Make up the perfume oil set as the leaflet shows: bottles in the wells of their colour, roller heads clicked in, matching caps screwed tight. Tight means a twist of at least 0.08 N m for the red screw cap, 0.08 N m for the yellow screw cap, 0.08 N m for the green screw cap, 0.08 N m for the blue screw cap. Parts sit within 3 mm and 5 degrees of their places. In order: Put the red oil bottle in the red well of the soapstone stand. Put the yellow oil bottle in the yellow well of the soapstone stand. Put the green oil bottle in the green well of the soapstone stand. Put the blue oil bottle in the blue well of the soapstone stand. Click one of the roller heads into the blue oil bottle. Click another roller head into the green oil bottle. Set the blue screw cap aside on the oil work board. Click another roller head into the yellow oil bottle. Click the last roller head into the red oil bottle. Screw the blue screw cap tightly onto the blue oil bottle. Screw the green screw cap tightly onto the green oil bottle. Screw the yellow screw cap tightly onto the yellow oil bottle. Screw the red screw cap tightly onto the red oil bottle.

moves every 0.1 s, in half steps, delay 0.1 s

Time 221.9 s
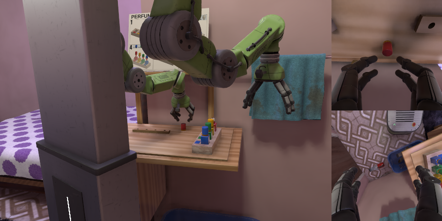C514 R589558484503600502425501566126t518426647i518574647m482574647r482426647e533518431 L523597602515587546404501529042t518529646i518471647m482471646r482529647e467533513

hold
L500516500
L500534500
L498540499
L498530499
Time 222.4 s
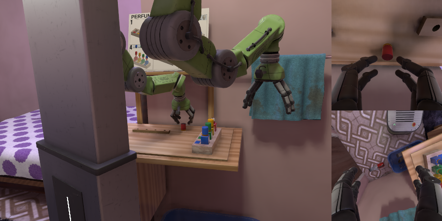C514 R589558484503600502425501566126t518426647i518574647m482574647r482426647e533518431 L523602603514587546404501529042t518529646i518471647m482471646r482529647e468533514

L497516497
L498502499
L498498499
Lt500497500i500503500m500502500r500497500
Lt500492500i500508500m500508500r500491500
